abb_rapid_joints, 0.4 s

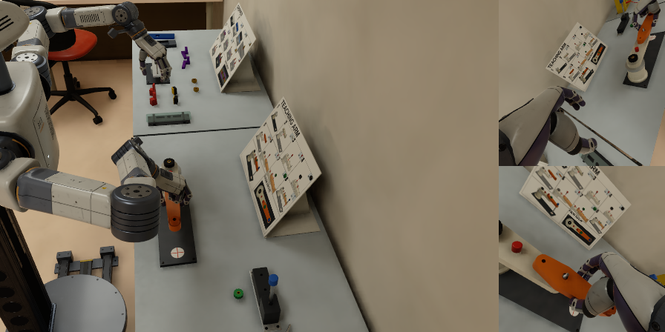R joints 95 33 -113 130 43 -81 106, 446 -79 152, 0 -2 -100, 100 1 0, 38, tips 16 19 125, 24 72 125, 6 71 126, -11 43 56, -22 41 51. L joints 88 98 -76 116 107 -66 -18, 421 410 305, 0 0 -100, -82 58 0, 65, tips 15 -7 125, 24 -87 126, 7 -87 126, -10 -41 66, -22 -39 60. Torso joints 731. Base. Camera 430 -1038 1119, 18 73 -65, 98 -20 6
T_ROB_R: MoveAbsJ [95.2,32.8,-113.0,130.4,42.7,-81.1,106.1], vmax, fine, tool0;
T_ROB_R: g_MoveTo 37.7;
T_ROB_R: Set_thumb [15.7,18.8,124.7];
T_ROB_R: Set_index [23.6,71.8,125.5];
T_ROB_R: Set_middle [6.0,71.0,125.7];
T_ROB_R: Set_ring [-10.6,42.9,56.0];
T_ROB_R: Set_little [-21.9,41.4,50.8];
T_ROB_L: MoveAbsJ [87.9,98.2,-75.5,116.3,106.7,-65.5,-17.7], vmax, fine, tool0;
T_ROB_L: g_MoveTo 64.6;
T_ROB_L: Set_thumb [15.3,-7.0,124.6];
T_ROB_L: Set_index [24.0,-86.6,125.6];
T_ROB_L: Set_middle [6.7,-86.6,125.5];
T_ROB_L: Set_ring [-9.8,-40.7,65.6];
T_ROB_L: Set_little [-21.6,-39.1,59.7];
Set_torso [730.8];
Set_base [0.0,0.0,0.0];

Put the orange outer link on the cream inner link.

T_ROB_R: MoveAbsJ [95.2,32.8,-113.1,130.4,42.7,-81.1,106.1], vmax, fine, tool0;
T_ROB_R: g_MoveTo 57.9;
T_ROB_R: Set_thumb [15.6,10.4,124.6];
T_ROB_R: Set_index [23.6,82.7,125.4];
T_ROB_R: Set_middle [6.0,82.5,125.6];
T_ROB_R: Set_ring [-10.6,40.8,62.0];
T_ROB_R: Set_little [-21.9,40.4,53.8];
T_ROB_L: g_MoveTo 64.5;
T_ROB_L: Set_thumb [15.5,-7.2,124.6];
T_ROB_L: Set_index [24.0,-86.8,125.6];
T_ROB_L: Set_middle [6.6,-87.5,125.5];
T_ROB_L: Set_ring [-9.8,-40.6,65.3];
T_ROB_L: Set_little [-21.3,-38.8,59.3];
Set_base [0.0,0.1,0.0];
